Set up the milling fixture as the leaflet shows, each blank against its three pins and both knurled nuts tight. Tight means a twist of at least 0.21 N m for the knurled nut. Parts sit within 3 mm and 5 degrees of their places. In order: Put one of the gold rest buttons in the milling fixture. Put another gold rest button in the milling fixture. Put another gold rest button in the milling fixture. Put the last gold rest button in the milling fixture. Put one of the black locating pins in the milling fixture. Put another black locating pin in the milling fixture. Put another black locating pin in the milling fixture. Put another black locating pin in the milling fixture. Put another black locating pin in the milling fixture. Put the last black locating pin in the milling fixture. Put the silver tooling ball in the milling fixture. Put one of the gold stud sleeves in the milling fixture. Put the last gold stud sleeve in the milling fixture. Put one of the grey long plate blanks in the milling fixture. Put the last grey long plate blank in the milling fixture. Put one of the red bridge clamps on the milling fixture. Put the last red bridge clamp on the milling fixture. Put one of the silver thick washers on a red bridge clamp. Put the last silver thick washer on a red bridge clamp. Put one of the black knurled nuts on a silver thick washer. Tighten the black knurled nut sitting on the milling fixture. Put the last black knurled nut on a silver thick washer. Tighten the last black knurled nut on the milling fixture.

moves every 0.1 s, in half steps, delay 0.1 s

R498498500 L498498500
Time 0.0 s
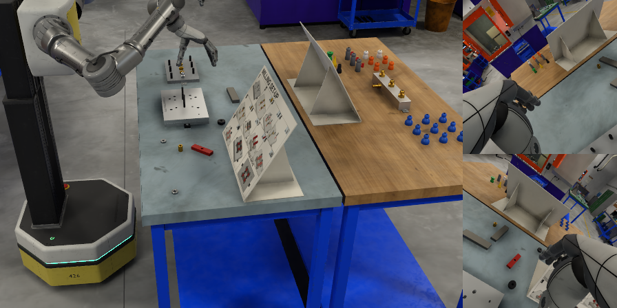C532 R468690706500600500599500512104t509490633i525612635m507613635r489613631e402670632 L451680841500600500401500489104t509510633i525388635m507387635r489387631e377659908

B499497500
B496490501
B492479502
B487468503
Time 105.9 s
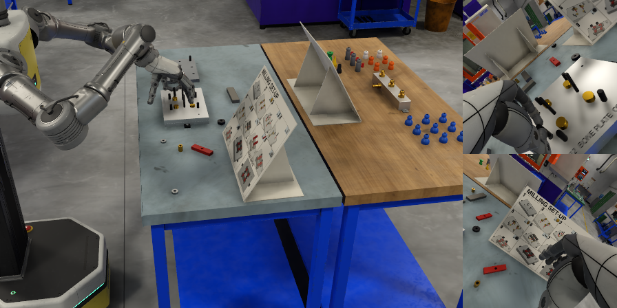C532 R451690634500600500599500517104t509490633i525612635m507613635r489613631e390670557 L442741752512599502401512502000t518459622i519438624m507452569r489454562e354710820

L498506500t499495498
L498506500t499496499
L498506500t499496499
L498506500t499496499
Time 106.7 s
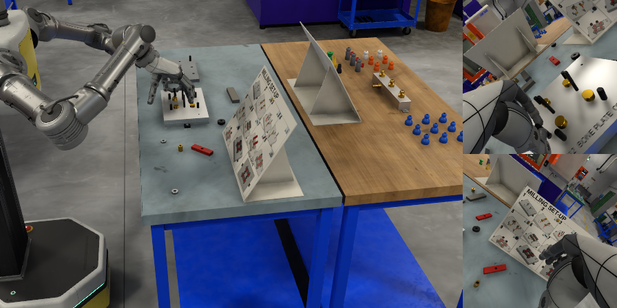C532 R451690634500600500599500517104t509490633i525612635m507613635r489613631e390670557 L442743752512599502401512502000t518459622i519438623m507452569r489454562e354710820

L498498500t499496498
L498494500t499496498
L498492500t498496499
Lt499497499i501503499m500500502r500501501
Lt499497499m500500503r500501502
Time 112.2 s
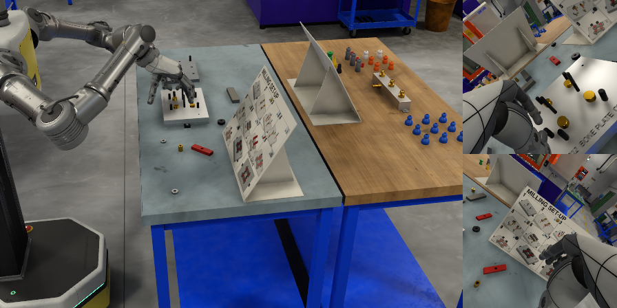C532 R451690634500600500599500517104t509490633i525612635m507613635r489613631e390670557 L442738755510600501400510502007t517465622i518432624m507453574r489455566e354706822

L509458605499496502500i500498500m500500505r500501505
L511472627499494502500m499500504
L510480635500492502500e444446542
L511488637500490500500r500500501e447450536
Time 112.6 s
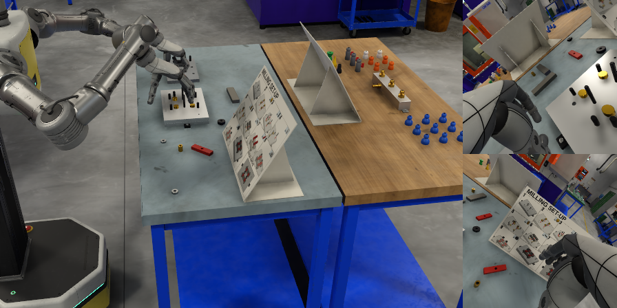C532 R451690634500600500599500517104t509490633i525612635m507613635r489613631e390670557 L444732779508600501400508498011t517468622i518430624m507453580r489456570e343695832

L512490635500490500500
L512494635499490502500
L510498635500490502500
L510502635500490500500
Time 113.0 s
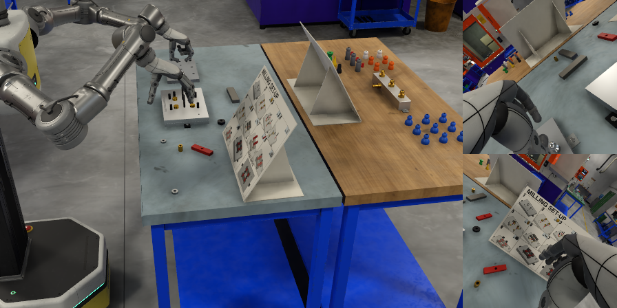C532 R451690634500600500599500517104t509490633i525612635m507613635r489613631e390670557 L447731808506600501401506491011t517468622i518430624m506453580r489456571e335687837

L510506633500492500500
L511510631500492500500
L511516631500492502500
L511524619
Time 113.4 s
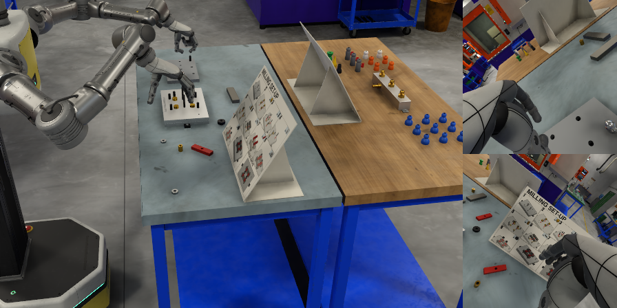C532 R451690634500600500599500517104t509490633i525612635m507613635r489613631e390670557 L450733836505600500401505486011t517468622i518430624m506453580r489456571e333684838

L507530597502496500500
L504536565
L501540529
L499532506
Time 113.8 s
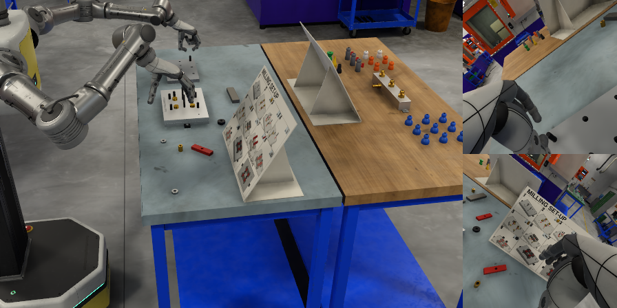C532 R451690634500600500599500517104t509490633i525612635m507613635r489613631e390670557 L451741851505600500401505484011t517468622i518430624m506453580r489456571e335687836

L500516498
hold
hold
hold
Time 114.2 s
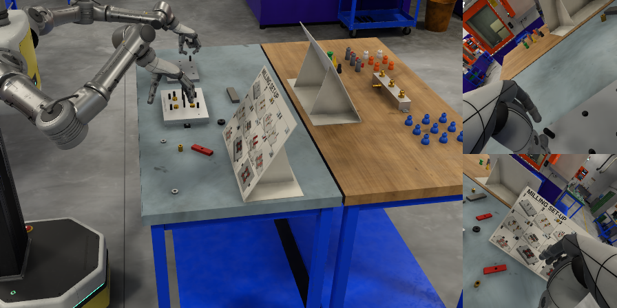C532 R451690634500600500599500517104t509490633i525612635m507613635r489613631e390670557 L451743851505600501401505484011t517468622i518430624m506453580r489456571e336688836

hold
hold
L497496497
L499496494
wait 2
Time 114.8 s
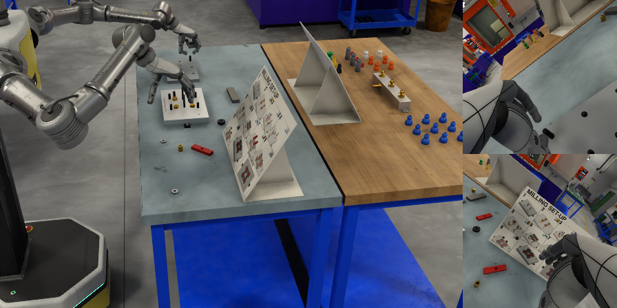C532 R451690634500600500599500517104t509490633i525612635m507613635r489613631e390670557 L451743851505600501401505484011t517468622i518430624m506453580r489456571e336688836

L498498499
L498500499
L498510499
L498520499
L498522500
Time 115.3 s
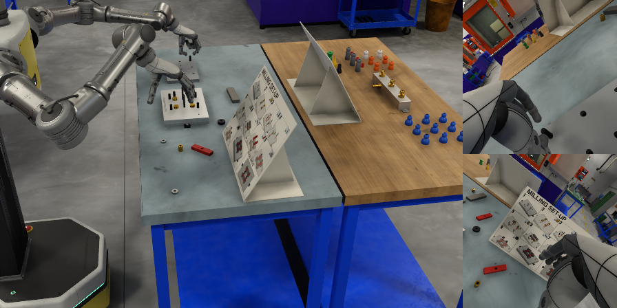C532 R451690634500600500599500517104t509490633i525612635m507613635r489613631e390670557 L451745851505600501401505484011t517468622i518430624m506453580r489456571e336690836

L498516500
L498508499
hold
hold
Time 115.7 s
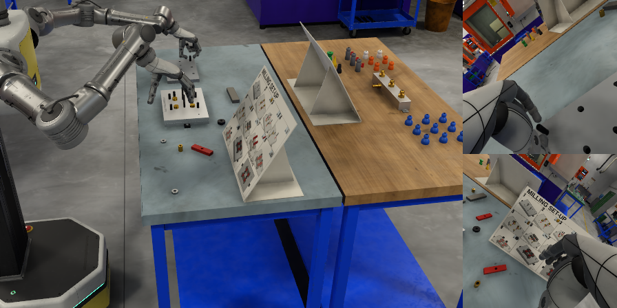C532 R451690634500600500599500517104t509490633i525612635m507613635r489613631e390670557 L451748851505600501401505484011t517468622i518430624m506453580r489456571e336691835

hold
Lt501496500i500504500
L500496498t501495500i500505500
Lt501495500i500506500
Lt501495500i501506500
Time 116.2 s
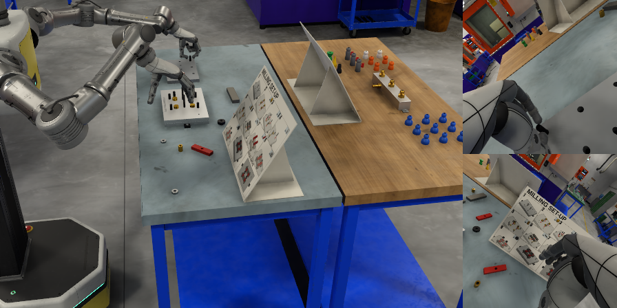C532 R451690634500600500599500517104t509490633i525612635m507613635r489613631e390670557 L451748851505600501401505484004t517464623i518434624m506453580r489456571e336691835

Lt501495500i501506500
Lt501495500i501506500
Lt500499500i500502499
Lt500496498i500504497m500500499r500500499
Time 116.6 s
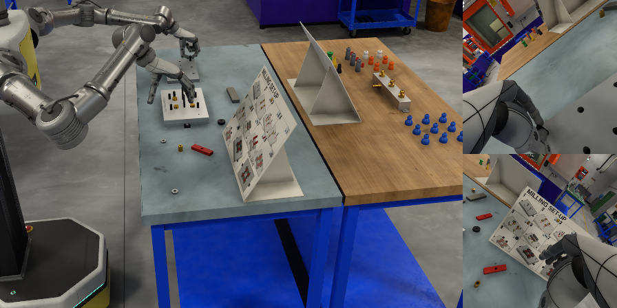C532 R451690634500600500599500517104t509490633i525612635m507613635r489613631e390670557 L451748851505600501401505484000t518461623i519438625m506453580r489456571e336691835

Lt500495497i500505496m500500496r500500497
hold
L498492499t500495498i501505498m500500497r500500497
L498482499t500495499m500500497r500500497e504488501
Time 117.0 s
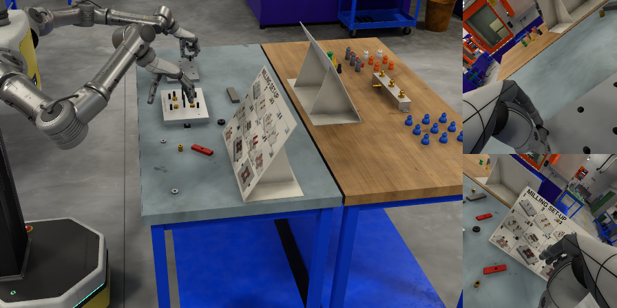C532 R451690634500600500599500517104t509490633i525612635m507613635r489613631e390670557 L451747851505600501401505484000t518460622i519439623m507453576r489456568e336691836

L499470494t500495499m500500497r500500497
L499460486
L501456461m500500497r500499497
L503458427
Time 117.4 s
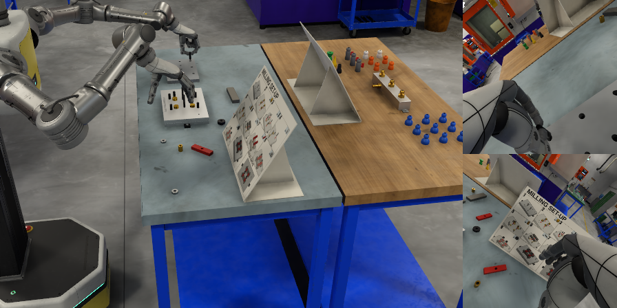C532 R451690634500600500599500517104t509490633i525612635m507613635r489613631e390670557 L452741847505600501401505484000t518460622i519439624m507453573r489456565e335687837

L504464398
L504472375t500495498m500499498r500499498
L507478362
L507484358
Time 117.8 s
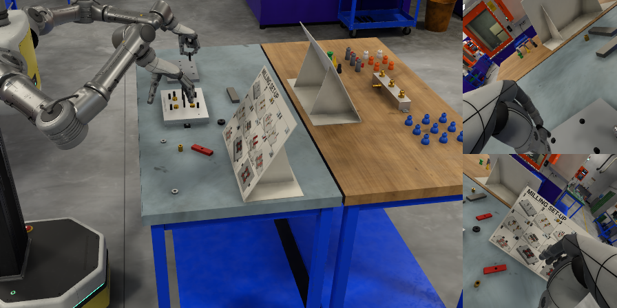C532 R451690634500600500599500517104t509490633i525612635m507613635r489613631e390670557 L453735823505600501401506484000t518460622i519439624m507452570r489454562e337688836

L507488358e546520478
L507492358
L508494358
L508496358
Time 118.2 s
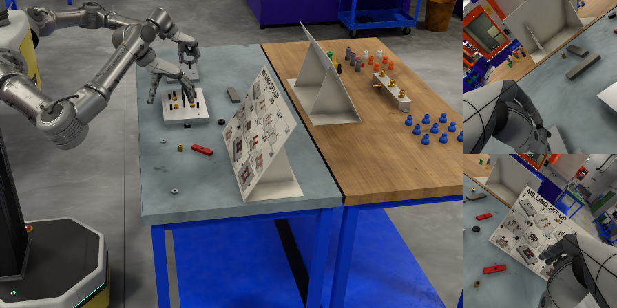C532 R451690634500600500599500517104t509490633i525612635m507613635r489613631e390670557 L455733793506600501401506484000t518460622i519439624m507452570r489454562e348694830

L507500360
L506500363
L504504375e568526442
L504508398
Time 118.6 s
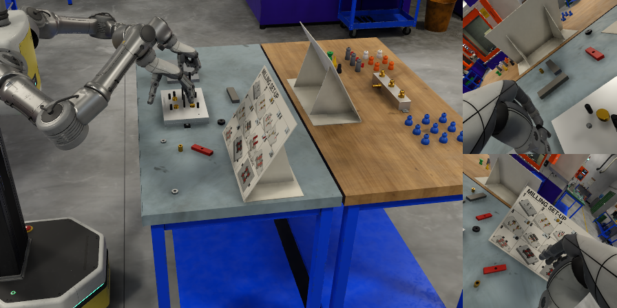C532 R451690634500600500599500517104t509490633i525612635m507613635r489613631e390670557 L457734765505600501401505484000t518460622i519439624m507452570r489454562e362701819

L503512427
L500520459
L498520482
hold
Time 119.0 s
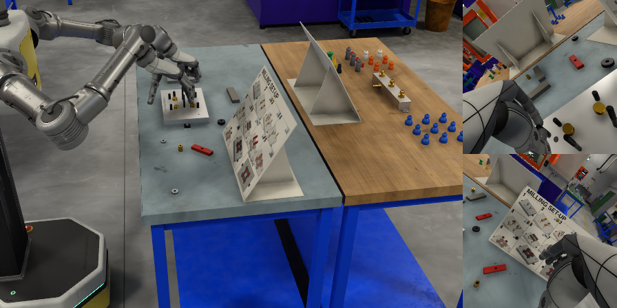C532 R451690634500600500599500517104t509490633i525612635m507613635r489613631e390670557 L457737754505600501401505484000t518460622i519439624m507452570r489454562e367705813

hold
hold
hold
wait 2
L497498505
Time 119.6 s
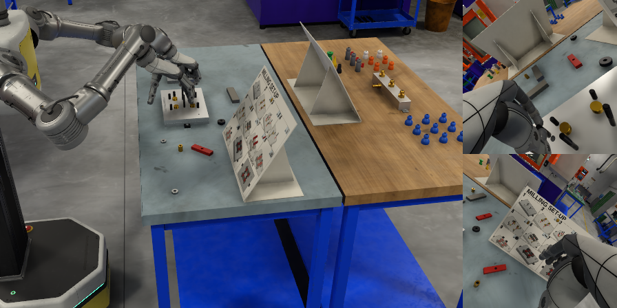C532 R451690634500600500599500517104t509490633i525612635m507613635r489613631e390670557 L457738754505600501401505484000t518460622i519439624m507452570r489454562e367705813

Lt500495499
Lt500495499
Lt500495499
Lt500495498
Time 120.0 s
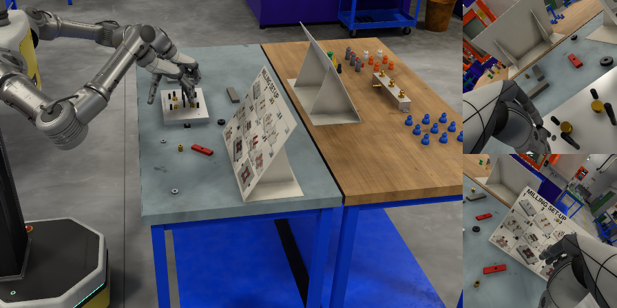C532 R451690634500600500599500517104t509490633i525612635m507613635r489613631e390670557 L457738755505600501401505484000t518460622i519439624m507452570r489454562e367705813

L498500500t500495498
L498508500501500498500t500495498
L496514501501500496500t500495498
L496514501501500496500t500495498
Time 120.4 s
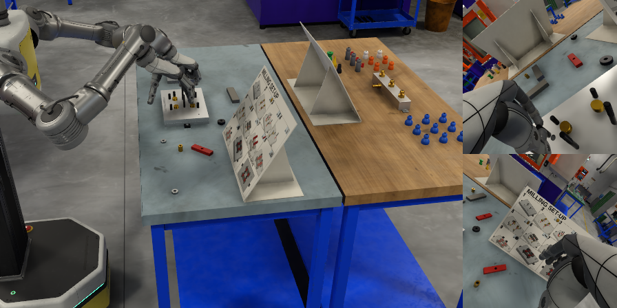C532 R451690634500600500599500517104t509490633i525612635m507613635r489613631e390670557 L457739755506600501402507484000t518460622i519439624m507452570r489454562e366706813

L498512500t500495498
L498508500t500495499
L498506500t500495499
L498506500t500495499
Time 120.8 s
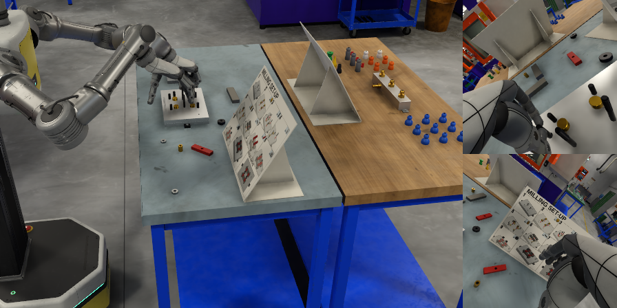C532 R451690634500600500599500517104t509490633i525612635m507613635r489613631e390670557 L457742755507600502402508484000t518460622i519439624m507452570r489454562e366708813

L498506500t500495498
Lt500495498
Lt500495498
Lt500495498
Lt500495498
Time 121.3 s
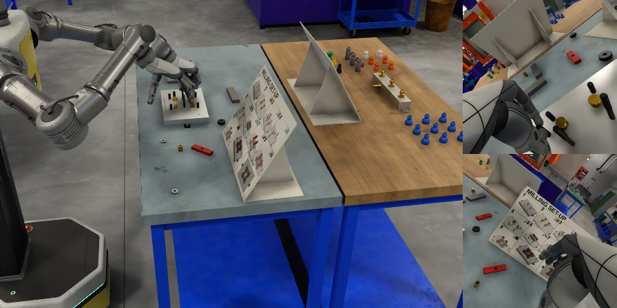C532 R451690634500600500599500517104t509490633i525612635m507613635r489613631e390670557 L457743755507600502402507484000t518460622i519438624m507452570r489454562e365708812

Lt500495498
L498502500t499495498
L498504500t499495499
Lt499495499
L496500501t499495498
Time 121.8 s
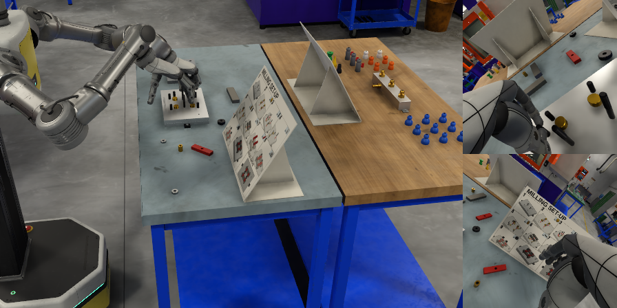C532 R451690634500600500599500517104t509490633i525612635m507613635r489613631e390670557 L457743755507600502402507484000t518460622i519438624m507452570r489454562e365709812

Lt499495498
Lt499495498
Lt499496499i500504499
L498504500t500499500i500501500
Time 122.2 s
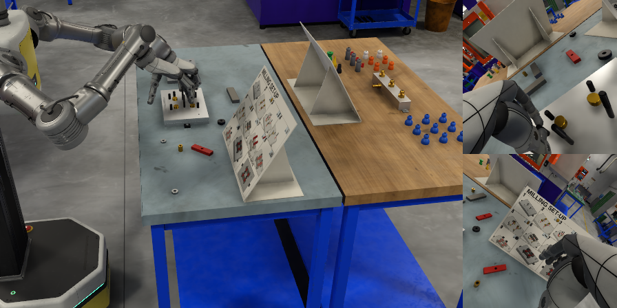C532 R451690634500600500599500517104t509490633i525612635m507613635r489613631e390670557 L457744755507600502402507484000t518460622i519438624m507452570r489454562e365709812

L498510500t500501500i500499500
L498508500
L498498500t500501499i500499499
L498482500t500501500
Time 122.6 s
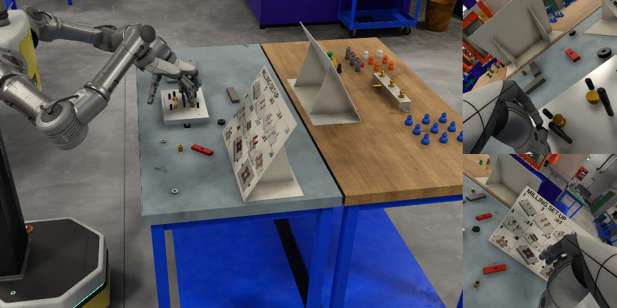C532 R451690634500600500599500517104t509490633i525612635m507613635r489613631e390670557 L457745755507600502402507484001t518461622i519437624m507452570r489454562e365710812

L497464505t500503500i500497500
L493450522t499506500i499494500m500501503r500501503e500466518
L488448544t499508500i499492500m500501506r500501505
L480458579m500500507r500502507
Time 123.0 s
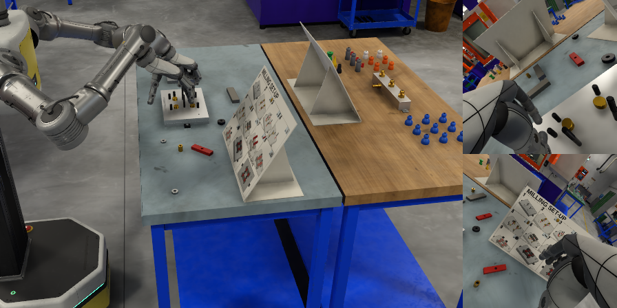C532 R451690634500600500599500517104t509490633i525612635m507613635r489613631e390670557 L456736759508600502402508484009t517467622i518431624m507453573r489455564e364704816

L475474609499500502500m500500506r500501506
L471490625m500500505r500501504
L470502629m500500502r500500502e420464559
L471512625500500502500m500500502r500500501
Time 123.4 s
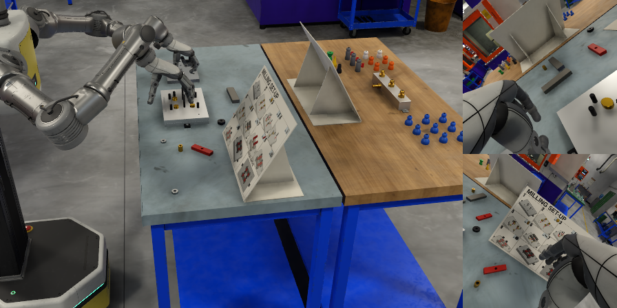C532 R451690634500600500599500517104t509490633i525612635m507613635r489613631e390670557 L451734783506600501401507484013t516470622i518428624m507453579r489457570e349697829

L473522616
L478534594
L484542568
L490544535500500500500
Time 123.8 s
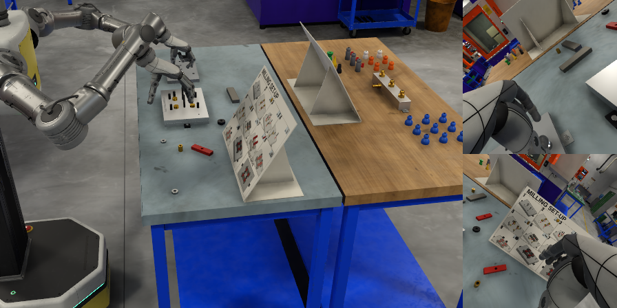C532 R451690634500600500599500517104t509490633i525612635m507613635r489613631e390670557 L446741803505600501401505484013t516470622i518428624m507453580r489456571e336694835

L497538511
L498524500
hold
hold
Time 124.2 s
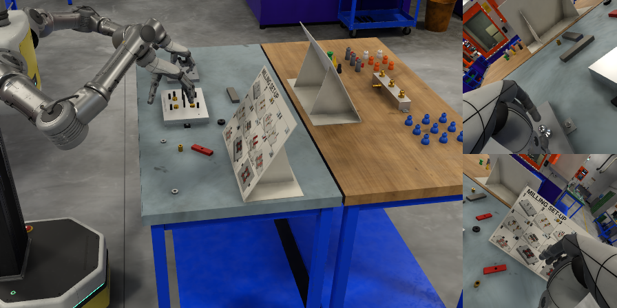C532 R451690634500600500599500517104t509490633i525612635m507613635r489613631e390670557 L446746805505600501401505484013t516470622i518428624m507453580r489456571e335696834

hold
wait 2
L500498498
hold
hold
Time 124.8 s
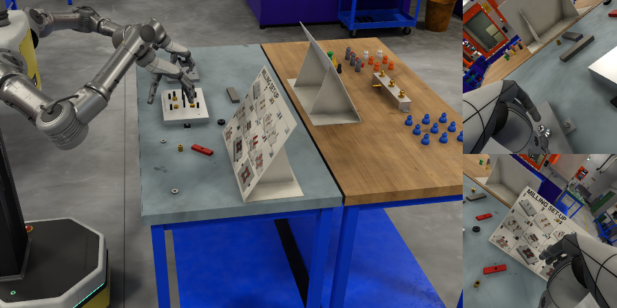C532 R451690634500600500599500517104t509490633i525612635m507613635r489613631e390670557 L446746804505600501401505484013t516470622i518428624m507453580r489456571e335697834

L498498499
hold
L498500499
L498510499
L496520499
L496522501
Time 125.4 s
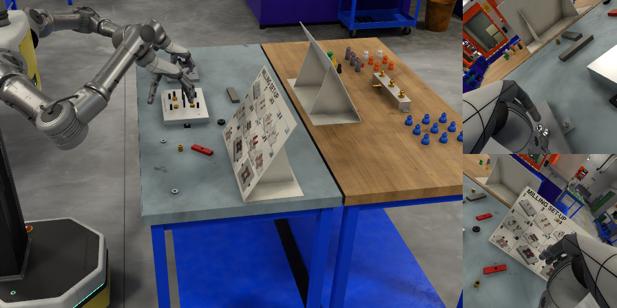C532 R451690634500600500599500517104t509490633i525612635m507613635r489613631e390670557 L446749804505600501401505484013t516470622i518428624m507453580r489456571e335698834

L498516500
hold
L498502499
hold
hold
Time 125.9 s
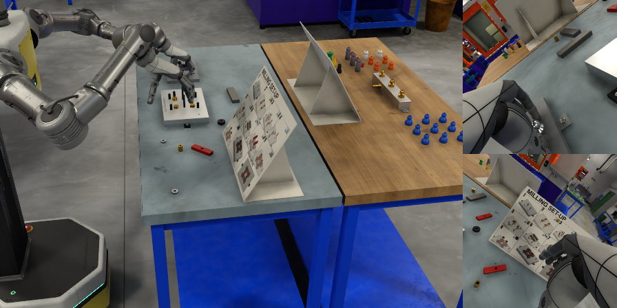C532 R451690634500600500599500517104t509490633i525612635m507613635r489613631e390670557 L446751804505600501401505484013t516470622i518428624m507453580r489456571e335699834

Lt500499501i500502500
Lt500496501i500505500
hold
Lt501496500i501505500
Lt501495500i501505500
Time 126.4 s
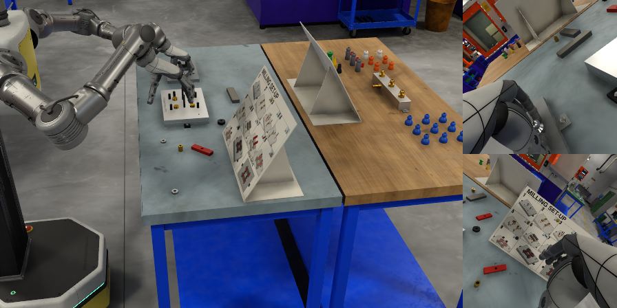C532 R451690634500600500599500517104t509490633i525612635m507613635r489613631e390671557 L446751804505600501401505484007t517466622i518432624m507453580r489456571e335699834

Li501505500
L498500500t500496500i500505500
L498498499t500499500i500502499
L498490499t500496498i500505497m500500497r500500498
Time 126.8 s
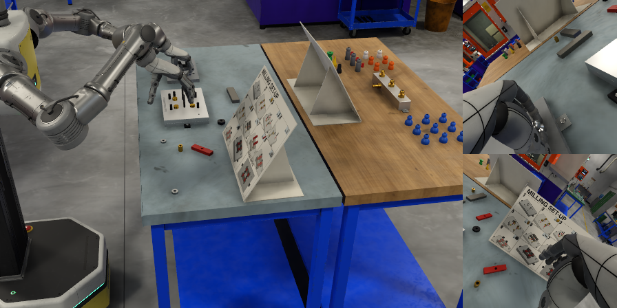C532 R451690634500600500599500517104t509490633i525612635m507613635r489613631e390670557 L446751804505600501401506484003t517464623i518435624m507453580r489456571e335699834

L498478499t500496498i501505497r500500497
L499460496i500504499m500500496r500500497
L501446487t500497499m500500497r500500497
L508434459500502500500m500500497r500499497e530472497
